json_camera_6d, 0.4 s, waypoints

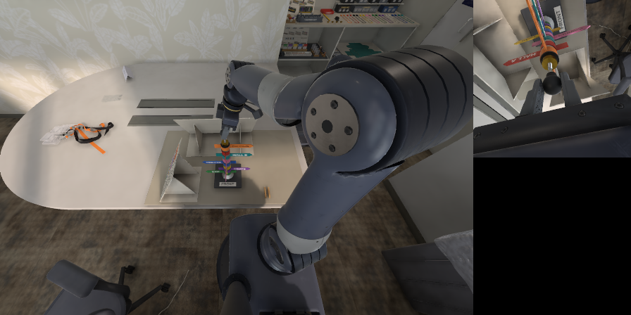R -45 -95 597, -26 53 81, -1 83 -55, 29. Base. Head 0 56. Camera 818, 0 -56 -83
{"arm": {"position": [-0.045, -0.095, 0.597], "rotation": [0.966, 0.147, 0.212, -0.005, 0.833, -0.554], "gripper": 0.029}, "base": [0.000, 0.000, 0.000], "head": [-0.002, 0.979]}

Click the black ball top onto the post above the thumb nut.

{"arm": {"position": [-0.045, -0.089, 0.606], "rotation": [0.966, 0.147, 0.212, -0.005, 0.833, -0.554], "gripper": 0.001}, "base": [0.000, 0.000, 0.000], "head": [-0.001, 0.979]}
